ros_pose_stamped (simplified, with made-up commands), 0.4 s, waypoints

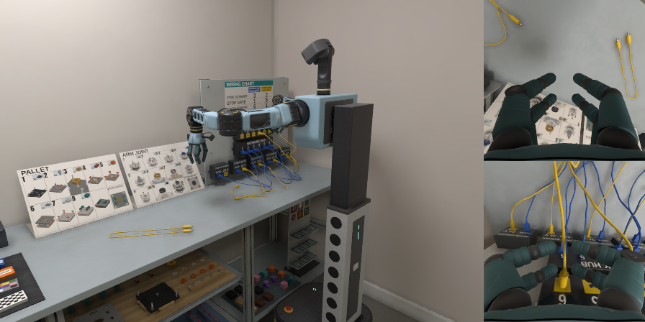R 572 -269 265, 4 1 -100, -12 99 0, 17, tips 19 -17 109, 19 16 109, -19 17 109, -19 -17 109. L 436 453 251, 1 0 -100, -42 91 0, 24, tips 18 20 131, 19 -20 131, -19 -20 131, -19 20 131. Base. Camera -795 1304 626, 71 -66 -25, -68 -73 -2
right_pose: {position: {x: 0.5718, y: -0.2695, z: 0.2646}, orientation: {x: -0.061, y: 0.998, z: 0.003, w: 0.021}}
right_gripper: {position: 0.0175}
right_thumb: {thumb_x: 0.0186, thumb_y: -0.0172, thumb_z: 0.1088}
right_index: {index_x: 0.0186, index_y: 0.0165, index_z: 0.1091}
right_middle: {middle_x: -0.0186, middle_y: 0.0172, middle_z: 0.1092}
right_ring: {ring_x: -0.0186, ring_y: -0.0172, ring_z: 0.1089}
left_pose: {position: {x: 0.4359, y: 0.4534, z: 0.2509}, orientation: {x: -0.217, y: 0.976, z: 0.001, w: 0.005}}
left_gripper: {position: 0.0239}
left_thumb: {thumb_x: 0.0184, thumb_y: 0.0202, thumb_z: 0.1311}
left_index: {index_x: 0.0186, index_y: -0.0199, index_z: 0.1310}
left_middle: {middle_x: -0.0186, middle_y: -0.0201, middle_z: 0.1310}
left_ring: {ring_x: -0.0186, ring_y: 0.0202, ring_z: 0.1313}
base: {forward: 0.0000, left: 0.0000, turn_left: 0.000}

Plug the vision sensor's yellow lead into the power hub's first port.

right_pose: {position: {x: 0.5369, y: -0.2574, z: 0.3169}, orientation: {x: -0.112, y: 0.994, z: 0.003, w: 0.017}}
right_gripper: {position: 0.0180}
right_thumb: {thumb_x: 0.0186, thumb_y: -0.0174, thumb_z: 0.1088}
right_index: {index_x: 0.0186, index_y: 0.0172, index_z: 0.1088}
right_middle: {middle_x: -0.0186, middle_y: 0.0170, middle_z: 0.1093}
right_ring: {ring_x: -0.0186, ring_y: -0.0178, ring_z: 0.1089}
left_pose: {position: {x: 0.4364, y: 0.4536, z: 0.2506}, orientation: {x: -0.217, y: 0.976, z: 0.001, w: 0.005}}
left_gripper: {position: 0.0247}
left_thumb: {thumb_x: 0.0188, thumb_y: 0.0204, thumb_z: 0.1306}
left_index: {index_x: 0.0186, index_y: -0.0211, index_z: 0.1307}
left_middle: {middle_x: -0.0186, middle_y: -0.0205, middle_z: 0.1305}
left_ring: {ring_x: -0.0186, ring_y: 0.0207, ring_z: 0.1309}
base: {forward: -0.0001, left: -0.0001, turn_left: 0.000}
